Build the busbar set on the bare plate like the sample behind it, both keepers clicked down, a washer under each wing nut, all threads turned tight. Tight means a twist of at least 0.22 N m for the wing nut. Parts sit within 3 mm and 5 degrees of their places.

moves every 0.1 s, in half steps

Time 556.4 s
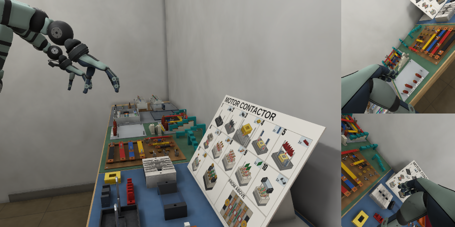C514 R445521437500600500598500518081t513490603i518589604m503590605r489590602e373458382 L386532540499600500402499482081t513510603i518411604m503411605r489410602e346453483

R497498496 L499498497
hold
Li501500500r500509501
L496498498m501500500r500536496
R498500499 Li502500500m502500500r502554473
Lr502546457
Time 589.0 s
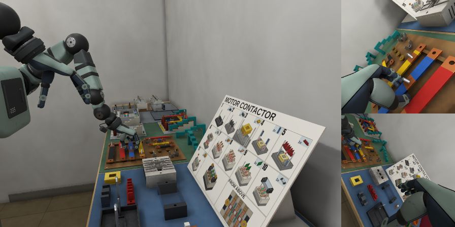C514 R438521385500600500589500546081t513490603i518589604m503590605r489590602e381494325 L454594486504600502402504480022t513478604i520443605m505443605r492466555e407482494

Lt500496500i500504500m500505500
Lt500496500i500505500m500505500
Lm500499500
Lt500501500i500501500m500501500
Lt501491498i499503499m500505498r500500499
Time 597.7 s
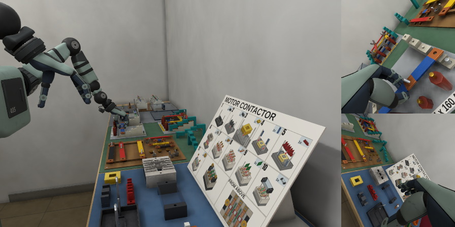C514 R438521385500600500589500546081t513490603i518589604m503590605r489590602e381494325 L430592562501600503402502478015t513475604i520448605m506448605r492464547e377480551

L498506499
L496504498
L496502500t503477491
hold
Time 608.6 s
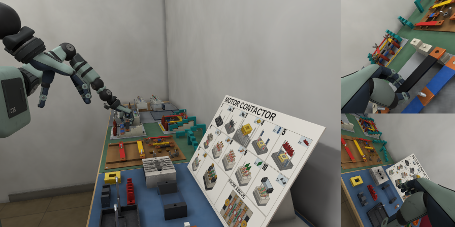C514 R438521386500600500589500546081t513490603i518589604m503590605r489590602e381494325 L437589564504600500402504481015t513475604i521448605m506448605r491464547e367486559

L498506499
L498506499
L496508500
L497498501
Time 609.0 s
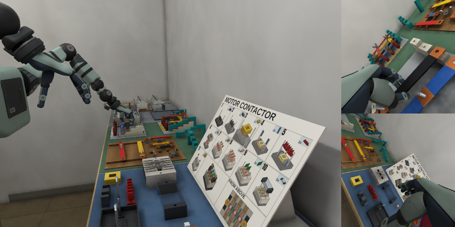C514 R438521385500600500589500546081t513490603i518589604m503590605r489590602e381494325 L437589564504600500402504481015t513475604i521448605m506448605r491464547e368486559

hold
hold
L496498498
hold
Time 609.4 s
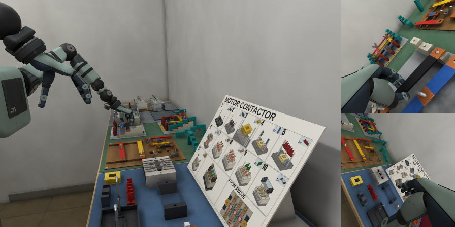C514 R438521386500600500589500546081t513490603i518589604m503590605r489590602e381494325 L437589565504600500402504481015t513475604i521448605m506448605r491464547e367486559

hold
L496490498
L498484499
hold
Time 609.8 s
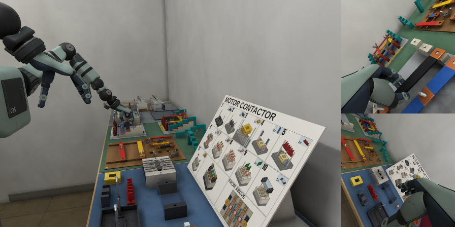C514 R438521386500600500589500546081t513490603i518589604m503590605r489590602e381494325 L437588564504600500402504481015t513475604i521448605m506448605r491464547e367485559

hold
hold
L497500501496496500500
L496500500492494498500
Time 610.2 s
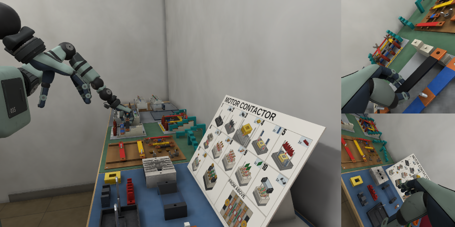C514 R438521385500600500589500546081t513490603i518589604m503590605r489590602e381494325 L437588564504600499402503480015t513475604i521448605m506448605r491464547e367485559

L496500500
hold
L498498499
Lt503477491
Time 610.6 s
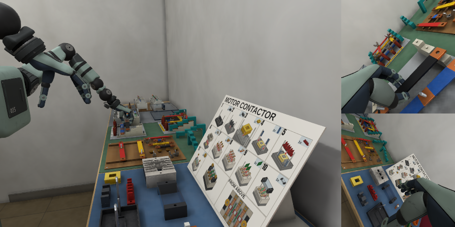C514 R438521386500600500589500546081t513490603i518589604m503590605r489590602e381494325 L437588565504600496402503478015t513475604i521448605m506448605r491464547e366486559

hold
hold
L499498497503498499500
L499500497
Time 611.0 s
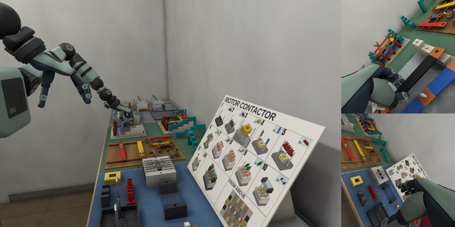C514 R438521386500600500589500546081t513490603i518589604m503590605r489590602e381494325 L437588564504600497402504478015t513475604i521448605m506448605r491464547e366486559

L499502497
L498504499
L498506499
L498506499
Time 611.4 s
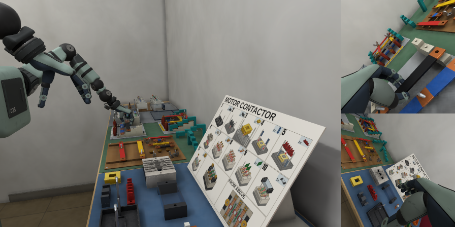C514 R438521385500600500589500546081t513490603i518589604m503590605r489590602e381494325 L437589564505600498403504478015t513475604i521448605m506448605r491464547e367486559

L496508498
hold
L498500499
hold
hold
L498498499
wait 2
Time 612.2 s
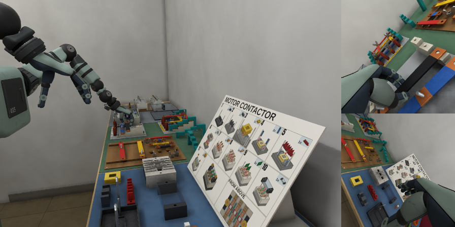C514 R438521385500600500589500546081t513490603i518589604m503590605r489590602e381494325 L437590564505600498403504478016t513476604i521448605m506447606r491464547e367487559

hold
Lt502486496i498506498m499507498
Lt500498500i500501500m500501500
Lt500501500i500499500m500499500
hold
Lt500500499i500499500
Lt500500499i500499500m500499500
Lt500504500i500496500m500496500
Lm500495500
hold
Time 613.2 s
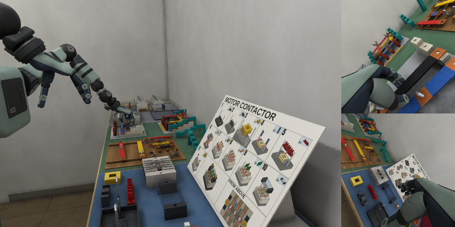C514 R438521385500600500589500546081t513490603i518589604m503590605r489590602e381494325 L437590564505600498403504478024t513480604i521444606m506443605r491464547e367487559

Lt500500501i500498500m500498500r500501504
L498492499t500499500i499499500
L498472499r501501504
L503456488r501501504
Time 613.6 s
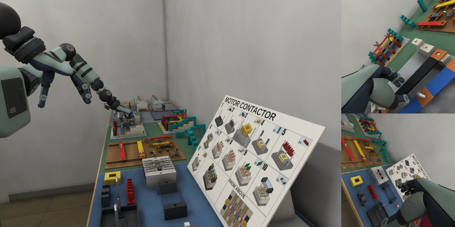C514 R438521386500600500589500546081t513490603i518589604m503590605r489590602e381494325 L437588564505600497403504478026t513480604i521442606m506441606r491465551e366485559

L513448459502500501500r500501504
L523456429r500501504
L531472411m499500500
L535488404502502501500
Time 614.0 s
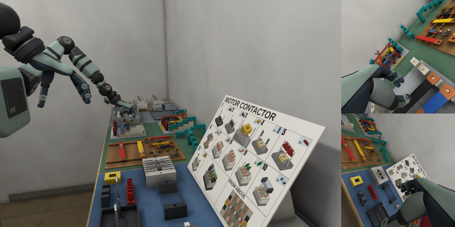C514 R438521385500600500589500546081t513490603i518589604m503590605r489590602e381494325 L441579552504600499403504478026t513480604i520442606m506441606r492466555e370477552

L536496402
L533500403
L534500401501500498500
L534498401
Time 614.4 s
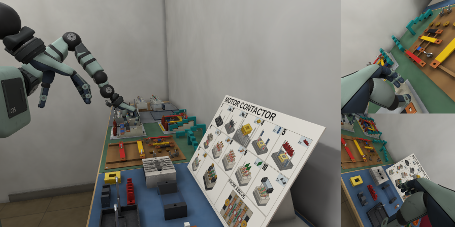C514 R438521385500600500589500546081t513490603i518589604m503590605r489590602e381494325 L449579531504600500402504479026t513480604i520442606m505441606r492466555e384474540

L531498402
L533498403502502501500
L533500403
L532500405e546510427
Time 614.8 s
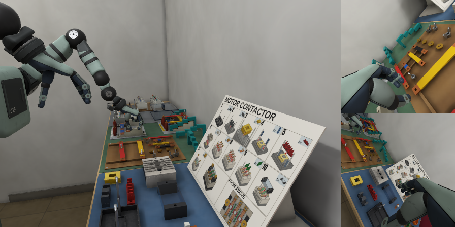C514 R438522385500600500589500546081t513490603i518589604m503590605r489590602e381494325 L456579510504600501402505480026t513480604i520442606m505441606r492466555e395474524

L531502406e540516430
L529508416501500498500
L523518433
L517524450
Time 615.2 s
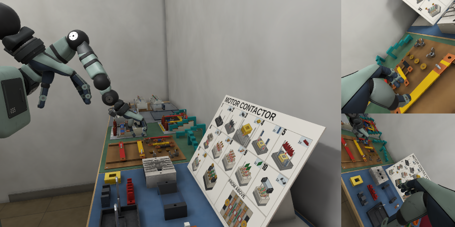C514 R438522385500600500589500546081t513490603i518589604m503590605r489590602e381494325 L463581492505600502402505480026t513480604i520442606m505441606r492466555e403478509

L509528471500500500500
L503524488
L499514497
hold
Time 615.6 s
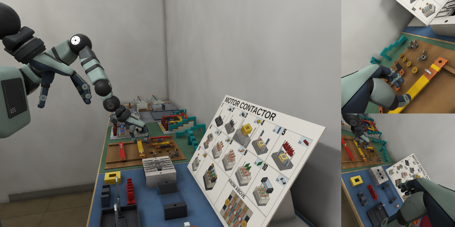C514 R438522385500600500589500546081t513490603i518589604m503590605r489590602e381494325 L464586488505600502402505480026t513480604i520442606m505441606r492466555e406482505

hold
L496498503
hold
hold
L497498505
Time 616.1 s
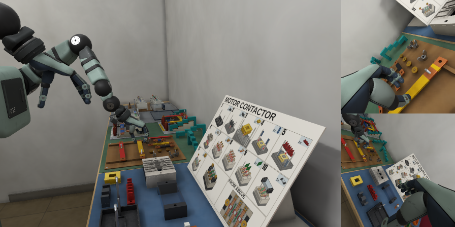C514 R438522385500600500589500546081t513490603i518589604m503590605r489590602e381494325 L464586488505600502402505480026t513480604i520442606m505441606r492466555e406482506

hold
hold
L496502503
L496518503502502501500
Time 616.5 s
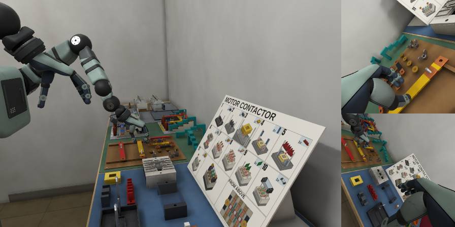C514 R438521385500600500589500546081t513490603i518589604m503590605r489590602e381494325 L464587488505600502402505480026t513480604i520442606m505441606r492466555e406482506

L497536501
L497538501
L497532501
L497516501
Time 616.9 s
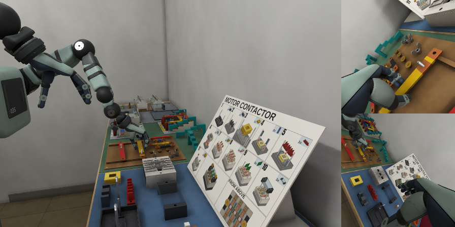C514 R438522385500600500589500546081t513490603i518589604m503590605r489590602e381494325 L464594488504600503402504481026t513480604i520442606m505441606r492466555e409487505

L497504501
hold
hold
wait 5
Lt500497500i500504500m500504500
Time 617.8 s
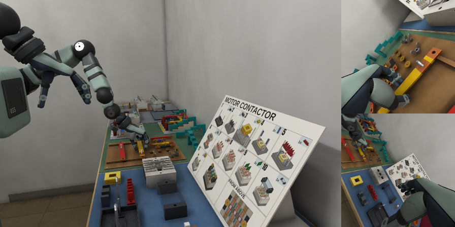C514 R438522385500600500589500546081t513490603i518589604m503590605r489590602e381494325 L464594488504600503402505481026t513480604i520442606m505441606r492466555e409488505

L500500500t500496500i500506500m500506500
Lt500496500
L497500501t500496500i500506499m500506499
Lt499500500i499502499m500501499
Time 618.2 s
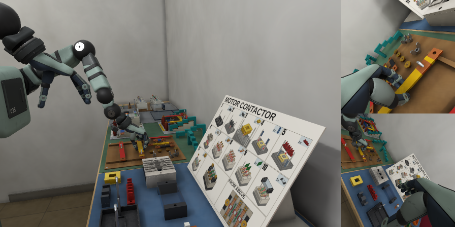C514 R438522385500600500589500546081t513490603i518589604m503590605r489590602e381494325 L464595488504600503402505481017t513477605i521447606m505447606r492466555e409488505

Lt500491498i499505499m500504498r500500499
Lt502482494i498508497m500508496r500500497
Lt503476491i498512496m500511495
L498486504
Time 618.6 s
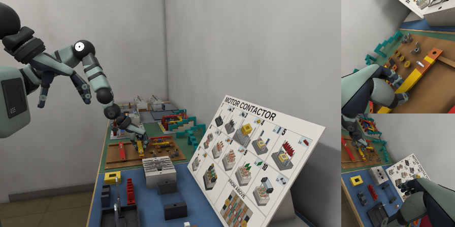C514 R438522385500600500589500546081t513490603i518589604m503590605r489590602e381494325 L464595488504600503402504481015t513475604i520448605m506448605r492466553e409488505

L497462505i498512496m499511496r500500498
L491442524r500500498
L482434556r500500498
L476442584r500500498
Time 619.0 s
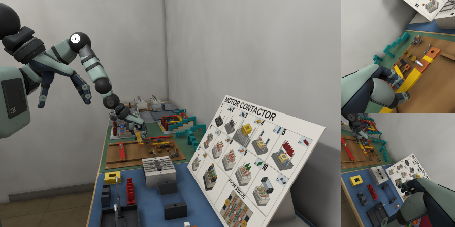C514 R438522385500600501589500546081t513490603i518589604m503590605r489590602e381494325 L462583496504600503402505481015t513475604i519448605m505448605r492466551e404480510

L473460600
L470478610m500511495r500499498
L469488612
L468492609499500497500
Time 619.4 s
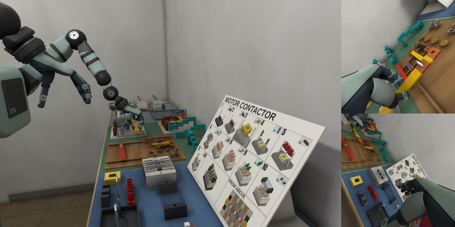C514 R438521385500600500589500546081t513490603i518589604m503590605r489590602e381494325 L456579519504600502402504481015t513475604i519448605m506448605r492465549e394474527

L469492607t502478491r500499498e447506583
L468492609e443510577
L467492611e441510567
L468494609
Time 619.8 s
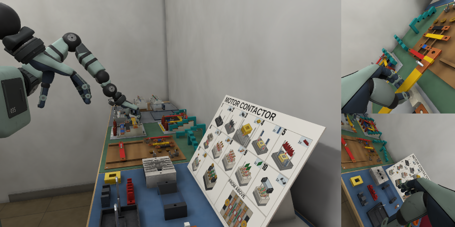C514 R438521385500600500589500546081t513490603i518589604m503590605r489590602e381494325 L450578541505600502402505480015t513475604i519448605m506448605r492465547e381475543

L470494605
L472498597
L477502582
L482510562
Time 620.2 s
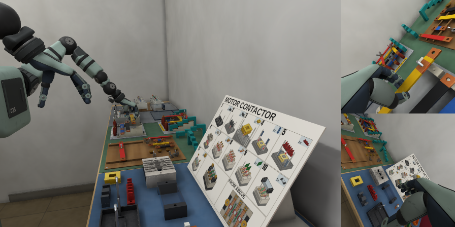C514 R438521386500600500589500546081t513490603i518589604m503590605r489590602e381494325 L445579561505600501402505480015t513475604i519448605m506448605r492465547e372479552

L487516541
L492516521
L496508505
hold
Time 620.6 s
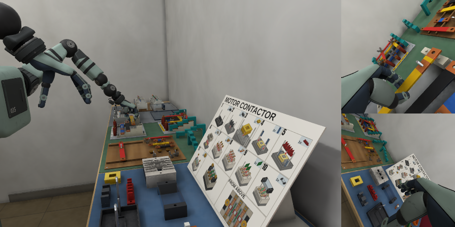C514 R438521386500600500589500546081t513490603i518589604m503590605r489590602e381494325 L444582565505600501402505480015t513475604i519448605m506448605r492465547e371482555

hold
L498496499
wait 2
L499496497
hold
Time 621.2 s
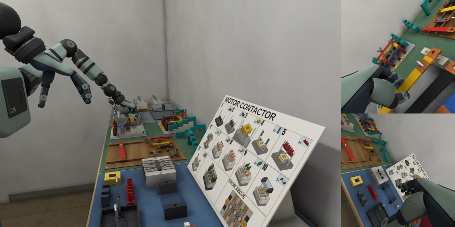C514 R438521386500600500589500546081t513490603i518589604m503590605r489590602e381494325 L444582565505600501402505480015t513475604i519448605m506448605r492465547e371482555

hold
Lt501478492i499512496r500499500
hold
L498498499
L500504500
